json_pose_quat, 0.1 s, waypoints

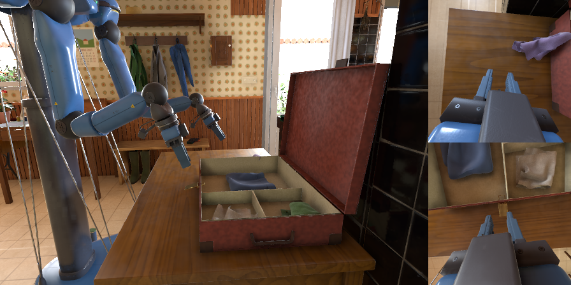R 450 -296 148, 35 2 -94, 6 -100 0, 32. L 607 152 122, 55 -8 -83, -14 -99 0, 32. Base. Camera 505 -1019 388, 5 97 -24, 100 -6 -2
{"right": {"position": [0.450, -0.296, 0.148], "rotation": [0.007, -0.983, -0.030, -0.179], "gripper": 0.032}, "left": {"position": [0.607, 0.152, 0.122], "rotation": [0.019, 0.954, -0.066, 0.292], "gripper": 0.032}, "base": [0.000, 0.000, 0.000]}

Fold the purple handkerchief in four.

{"right": {"position": [0.407, -0.267, 0.138], "rotation": [0.008, -0.985, -0.029, -0.172]}, "left": {"position": [0.638, 0.103, 0.102], "rotation": [0.021, 0.955, -0.065, 0.290]}}
